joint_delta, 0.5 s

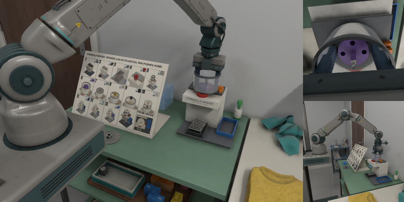R joints 32 50 5 78 -5 52 -25, 602 -292 193, 0 0 -100, 0 -100 0, 63. Torso joints 615. Base. Camera -264 -489 582, 79 40 -47, 45 -89 0

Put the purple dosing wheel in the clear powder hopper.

R500496500499501505500495 B500500500
